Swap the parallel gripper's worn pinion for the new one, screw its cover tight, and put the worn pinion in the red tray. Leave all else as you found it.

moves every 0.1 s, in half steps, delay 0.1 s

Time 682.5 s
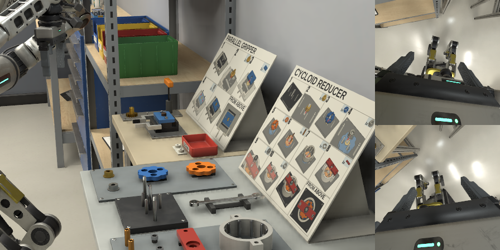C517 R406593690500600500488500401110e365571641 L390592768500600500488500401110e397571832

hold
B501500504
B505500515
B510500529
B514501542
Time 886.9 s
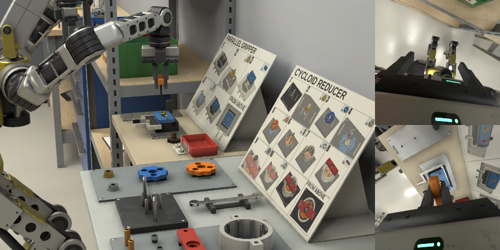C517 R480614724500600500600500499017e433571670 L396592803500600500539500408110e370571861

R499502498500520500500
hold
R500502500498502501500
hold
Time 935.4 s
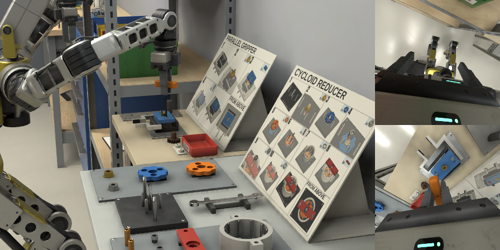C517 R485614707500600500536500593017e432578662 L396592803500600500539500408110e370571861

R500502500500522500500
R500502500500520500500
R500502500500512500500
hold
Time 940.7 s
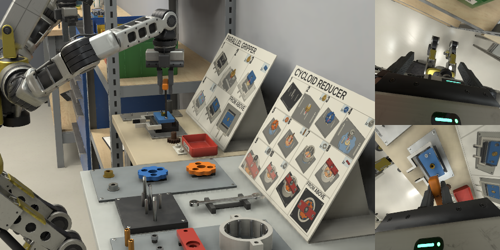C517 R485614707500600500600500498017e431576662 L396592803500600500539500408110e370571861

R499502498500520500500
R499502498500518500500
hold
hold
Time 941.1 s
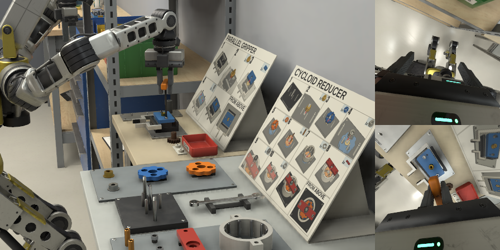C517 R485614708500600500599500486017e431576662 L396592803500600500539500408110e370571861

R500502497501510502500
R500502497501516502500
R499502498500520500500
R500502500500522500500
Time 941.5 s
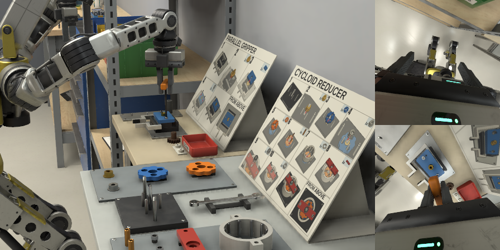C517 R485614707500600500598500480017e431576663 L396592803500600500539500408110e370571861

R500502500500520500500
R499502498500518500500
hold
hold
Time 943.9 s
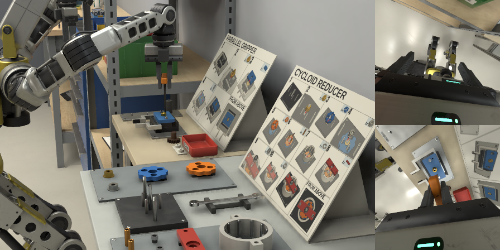C517 R483611713500600500600500509017e432574666 L396592803500600500539500408110e370571861

R492502533500464500500
R494504529501462502500
R494504529501462502500
R494506526500464500500
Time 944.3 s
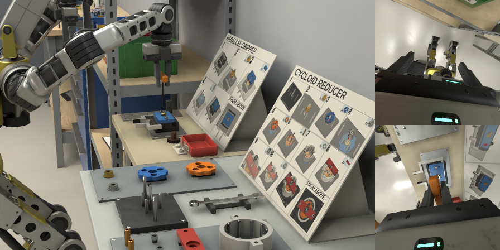C517 R482611720500600500593500537017e434574669 L396592803500600500539500408110e370571861

R495506523500464500500
R497504517500464500500
R498504511500462500500
R499502506500452500500
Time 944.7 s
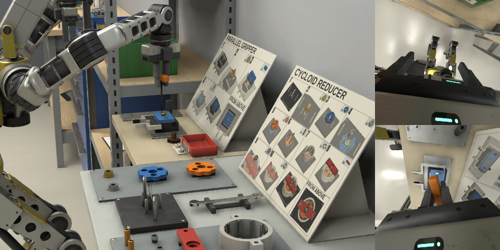C517 R481612724500600500579500562017e435574670 L396592803500600500539500408110e370571861

R500500500500438500500e502504499
R502498499500422500500
R500498500500408500500
R501500502500402500500
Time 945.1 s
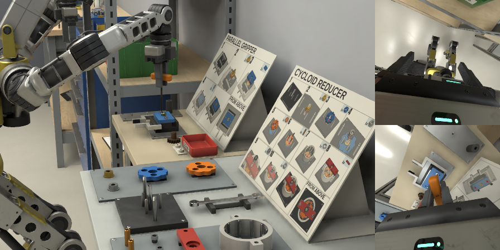C517 R481612724500600500532500595017e436576670 L396592803500600500539500408110e370571861

R501500502500400500500e504508499
R500500500500400500500
R500500500500400500500
R500502500500400500500
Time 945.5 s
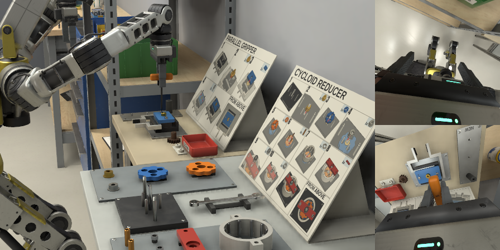C517 R481612724500600500457500590017e438578670 L396592803500600500539500408110e370571861

R500500500500400500500e504508499
R498500501500400500500
R500500503500400500500
R498500501500400500500
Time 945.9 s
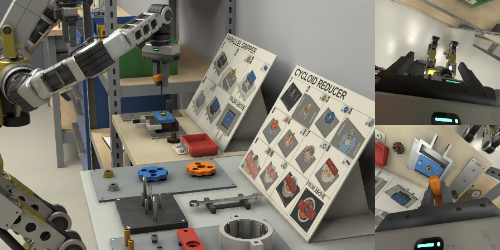C517 R481612724500600500406500535017e439581670 L396592803500600500539500408110e370571861

R500500500501400502500e503504500
R497500500500400500500
R498500501500400500500
R499500498500400500500e500500500
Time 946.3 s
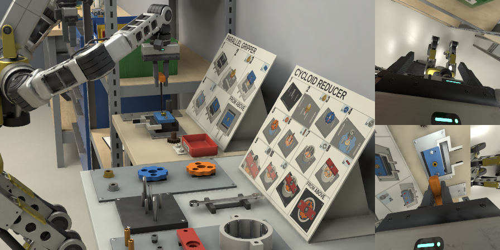C517 R480612725500600500408500460017e440582670 L396592803500600500539500408110e370571861

R499500498500400500500e494492499
R498498501500400500500
R500498500500400500500
R499500498500400500500e499498498
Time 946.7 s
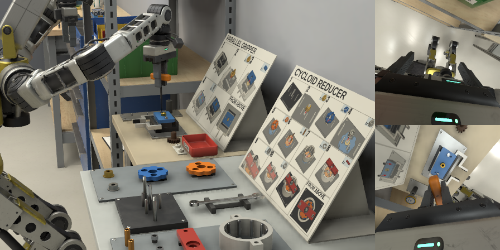C517 R480612724500600500453500412017e440582670 L396592803500600500539500408110e370571861

R498500497500402500500e493490497
R499498498500412500500
R502500499500426500500
R502502499500444500500
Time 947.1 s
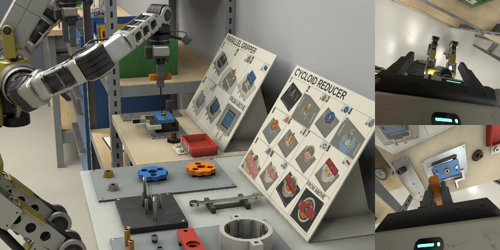C517 R480612724500600500527500404017e440582670 L396592803500600500539500408110e370571861

R500502500500460500500
R500500500500480500500
R500500500500494500500
hold
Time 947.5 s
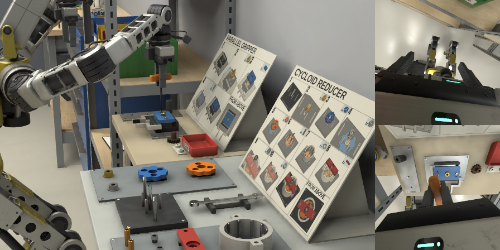C517 R480612724500600500545500411017e440583670 L396592803500600500539500408110e370571861

hold
hold
R499500498
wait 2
R502502499
hold
R500504500
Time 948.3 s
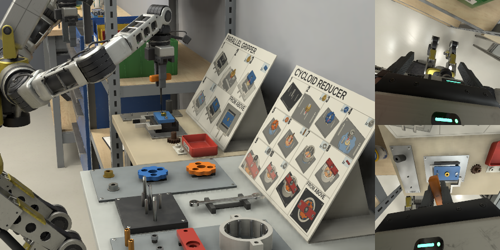C517 R480613724500600500545500411017e440583669 L396592803500600500539500408110e370571861

R498504501
R500504500
R500506500
hold
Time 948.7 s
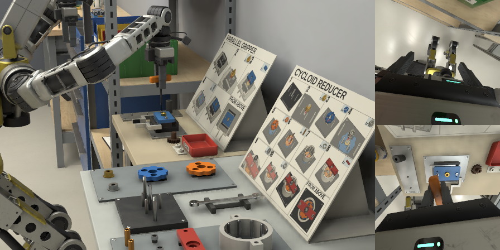C517 R480614724500600500545500411017e440584669 L396592803500600500539500408110e370571861

R499504498
hold
hold
R500504500498510501500
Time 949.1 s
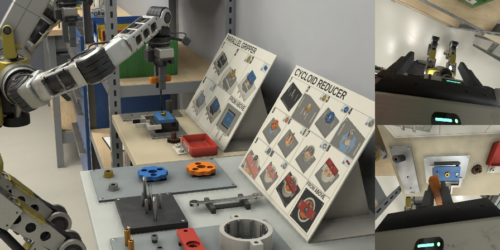C517 R480614724500600501545501411017e440584669 L396592803500600500539500408110e370571861

R501504502498522501500
R501504502498538501500e496490501
R500504500500554500500
R500504500500574500500
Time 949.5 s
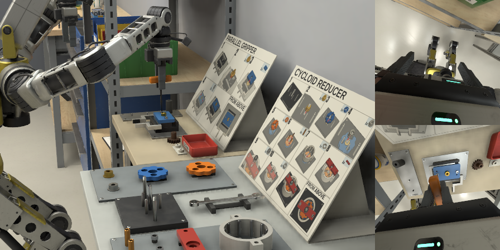C517 R480614724500600500524500403017e439582669 L396592803500600500539500408110e370571861

R500504500500590500500
R500504500500598500500
R500504500500602500500e496490501
R501504502500606500500
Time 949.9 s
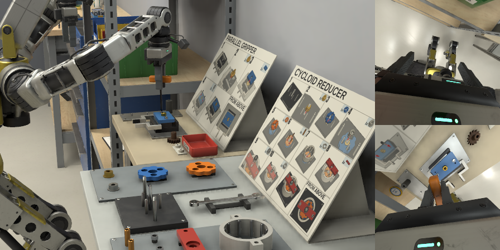C517 R480614724500600500467500406017e439582669 L396592803500600500539500408110e370571861

R504504502498606501500
R501504502500606500500e495486503
R503504500500606500500
R503504500500606500500
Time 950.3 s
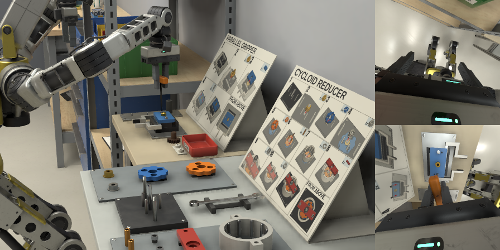C517 R480614724500600500405500468017e438579670 L396592803500600500539500408110e370571861

R503504500500606500500e494488502
R502504499500606500500
R502504499500606500500
R502502499500606500500e492486503
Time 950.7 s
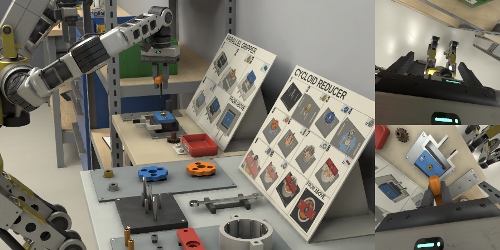C517 R481614724500600500411500545017e436576670 L396592803500600500539500408110e370571861

R502502499500604500500
R502502499500604500500
R503502500498604501500e492484506
R502502499498606501500
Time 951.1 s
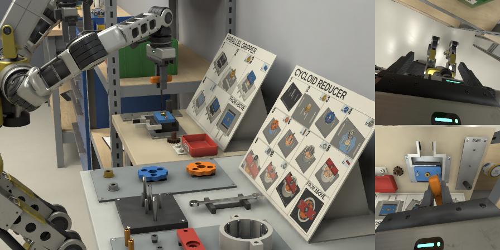C517 R481614724500600501471499596017e435573671 L396592803500600500539500408110e370571861

R500502500499604498500
R499502498499598498500
R499502498500592500500e499498498
R499502498500584500500
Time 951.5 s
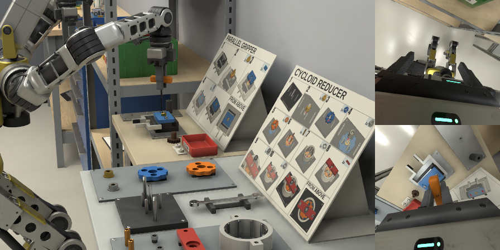C517 R481614724500600500538500593017e433571671 L396592803500600500539500408110e370571861

R500502500500574500500
R500502500500566500500e501500502
R500502500500562500500e506508498
R502502499501554502500
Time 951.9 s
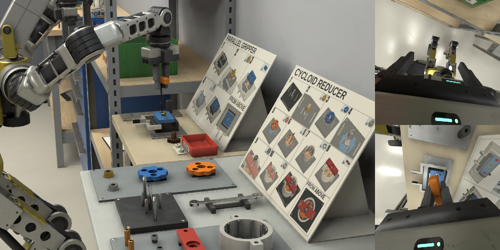C517 R480614724500600500582500557017e433571671 L396592803500600500539500408110e370571861

R500502500501548502500
R500502500500544500500
R500502500500538500500
R500502500500534500500
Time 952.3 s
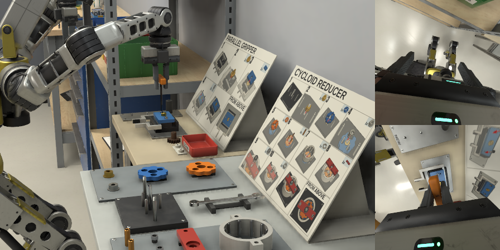C517 R480614724500600500598500520017e433571671 L396592803500600500539500408110e370571861

R500502500500530500500
R500502500500528500500
R502502499501526502500
R503502498501522502500
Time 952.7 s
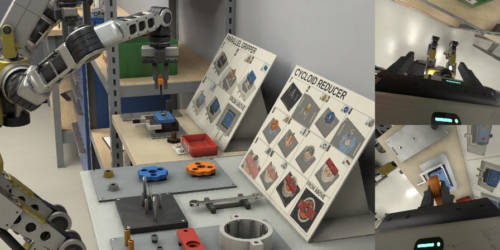C517 R480614724500600499600500499017e433570671 L396592803500600500539500408110e370571861

R502502499500516500500
R502502499500510500500
hold
hold
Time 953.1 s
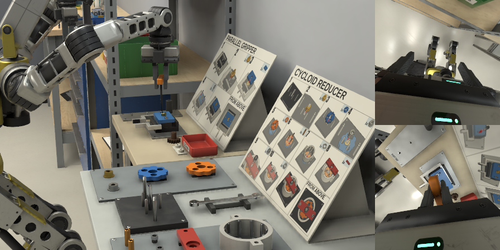C517 R480614724500600500600500491017e433570671 L396592803500600500539500408110e370571861

R500502497502510499500
R500502497502516499500
R500502500500518500500
R500502500500520500500
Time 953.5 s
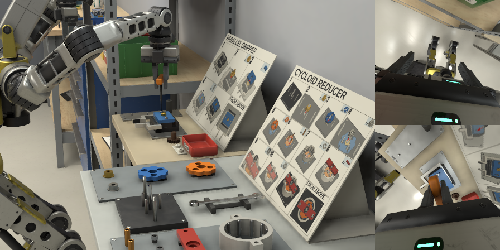C517 R480614724500600500599500486017e432570671 L396592803500600500539500408110e370571861

R500502500500520500500
R499502498500518500500
R499502498500512500500
hold
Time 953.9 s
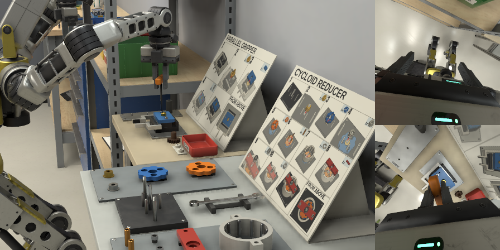C517 R480614724500600500597500474017e432569671 L396592803500600500539500408110e370571861

hold
R500502500500502500500
R500502500500498500500
R500502500500494500500
R500502500500494500500
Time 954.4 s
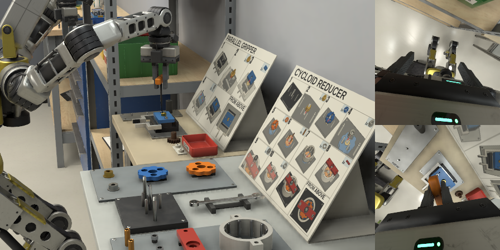C517 R480614724500600500597500476017e432570671 L396592803500600500539500408110e370571861

R500500500e497494502
R499496498
R499492498
R499488498
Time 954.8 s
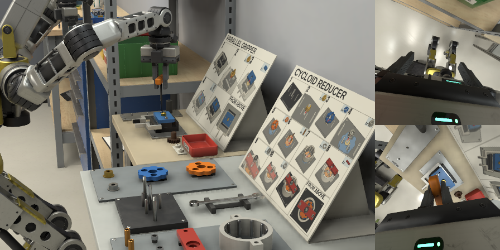C517 R480614724500600500597500477017e432569671 L396592803500600500539500408110e370571861

R500484500
R500482500
hold
R498482501
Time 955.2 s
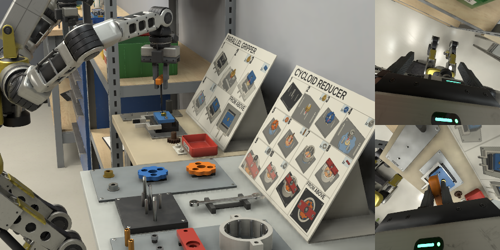C517 R480614723499600500597501478017e432569671 L396592803500600500539500408110e370571861

hold
hold
R500486503500498500500
R500502497500496503500
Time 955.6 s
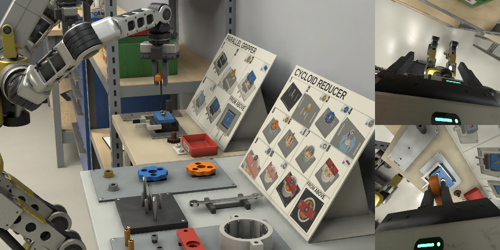C517 R480611724501600500598499478017e431568672 L395592803500600500539500408110e370571861

R502504499498494501500
R500500500500492500500
R498498501500490500500
R498498501500488500500
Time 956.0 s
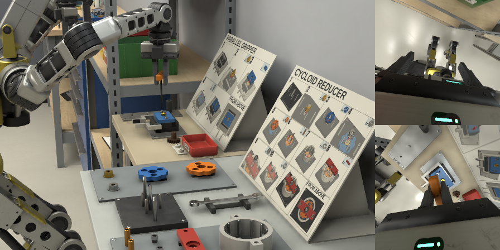C517 R480611724500600500599500484017e432568672 L396592803500600500539500408110e370571861

R500496503500484500500
R501494504500480500500
R502494506500476500500
R500494507500474500500
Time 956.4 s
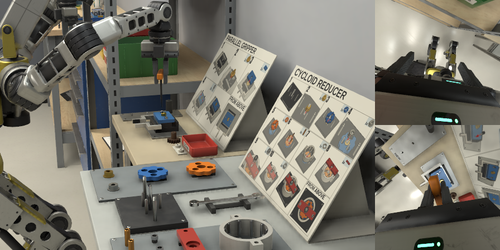C517 R480610724500600500600500496017e432568672 L396592803500600500539500408110e370571861

R501494509500472500500
R501494509500470500500
R503496510500468500500
R502496513500466500500
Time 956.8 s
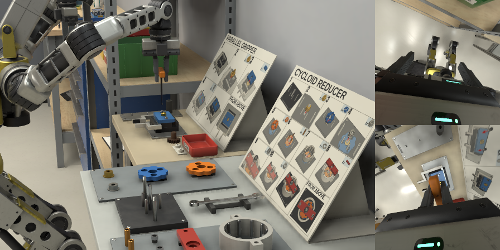C517 R481609726500600500598500519017e433569674 L396592803500600500539500408110e370571861

R501496512500464500500
R501496512500464500500
R502496513500464500500
R500496514499464498500
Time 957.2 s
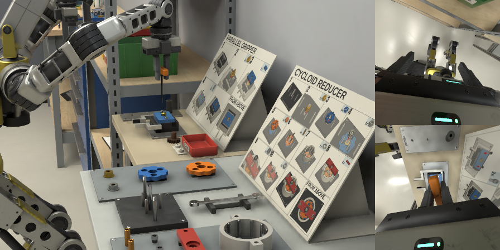C517 R481608730500600500588500548017e435569676 L396592803500600500539500408110e370571861

R500498514499464498500
R502498513500464500500e504498512
R502498513500464500500e504498512
R503498515500464500500e505500511
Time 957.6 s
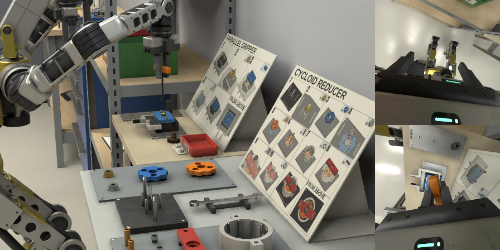C517 R481607733500600500571500571017e436569679 L396592803500600500539500408110e370571861

R505498514500464500500e507502510
R504500512500464500500e507502510
R502500513500464500500
R502498513500464500500
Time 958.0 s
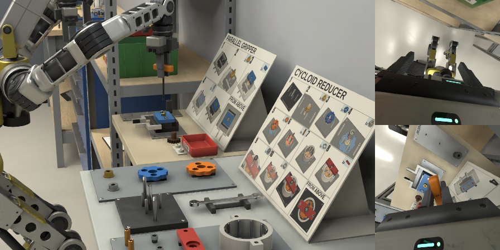C517 R482607736500600500548500588017e438570681 L396592802500600500539500408110e370571861

R502498513500464500500
R502498513500464500500
R502500513500464500500
R502500513500464500500
